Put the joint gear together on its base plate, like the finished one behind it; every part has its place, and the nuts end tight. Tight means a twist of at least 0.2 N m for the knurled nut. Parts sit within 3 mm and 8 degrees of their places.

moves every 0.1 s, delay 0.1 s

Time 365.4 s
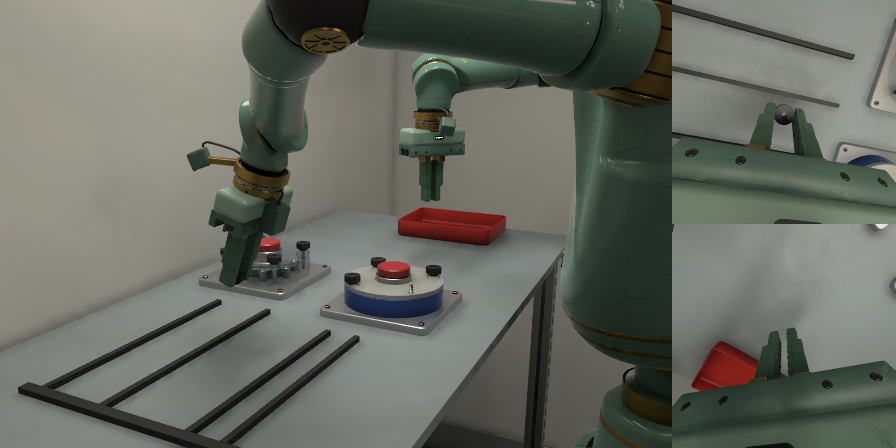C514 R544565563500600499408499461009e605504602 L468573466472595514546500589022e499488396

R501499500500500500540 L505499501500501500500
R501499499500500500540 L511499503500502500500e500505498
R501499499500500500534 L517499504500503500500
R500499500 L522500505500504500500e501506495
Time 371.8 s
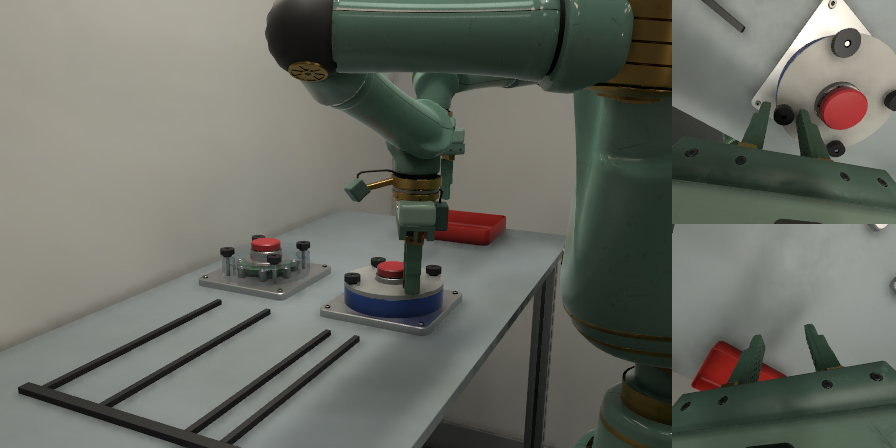C514 R544565563500600499408500461051e605504602 L528581484498600500501500600033e495495427

L501499500
hold
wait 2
L500500500500500500467
hold
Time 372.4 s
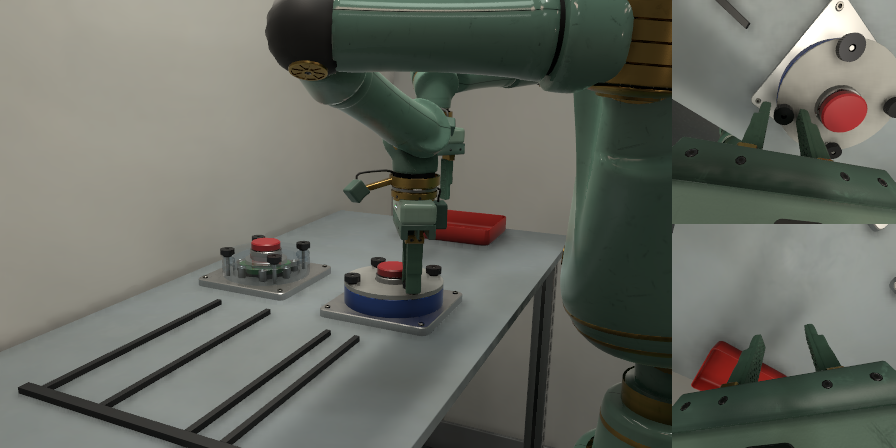C514 R544565563500600499408500461051e605504602 L528581484499600500498500600033e495495427

hold
hold
L500500500500507500500
L500500500500520500500
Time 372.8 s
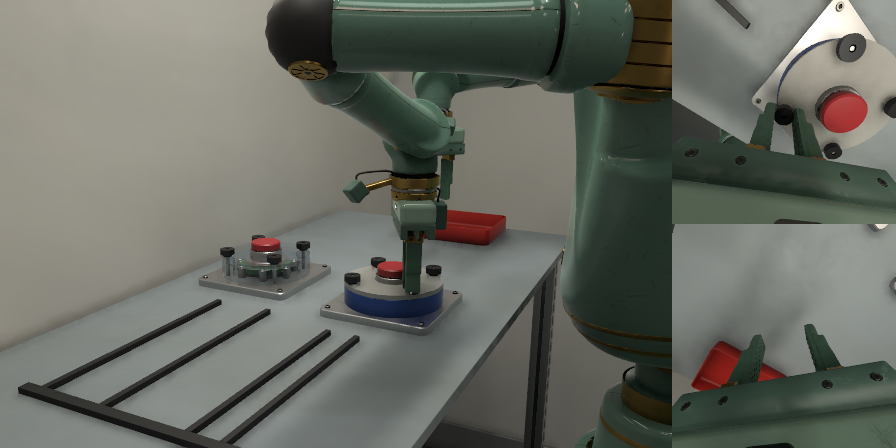C514 R544565563500600499408500461051e605504602 L528581484499600500499500600022e495495427

L500500499500534500500
L500500499500546500500
L500501499500553500500
L500501499500554500500
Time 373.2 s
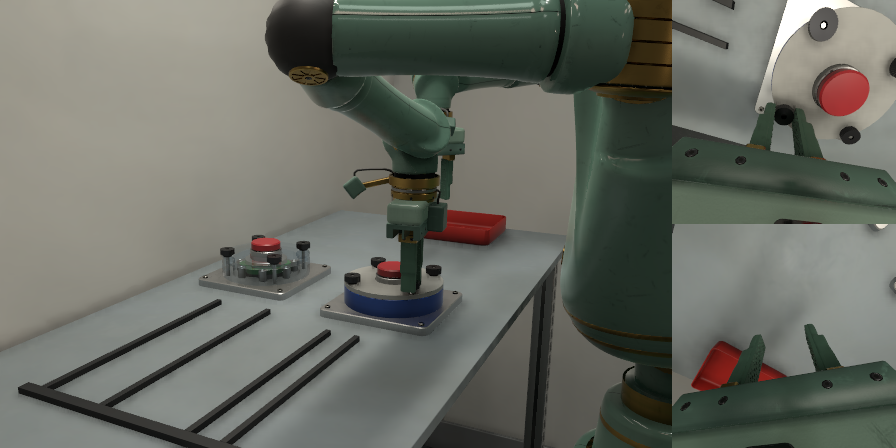C514 R544565563500600499408499461051e605504602 L528581484499600500552500585022e495497426

L500501499500553500500
L500501499500554500500
L500501499499555500500
L500501499499555500500
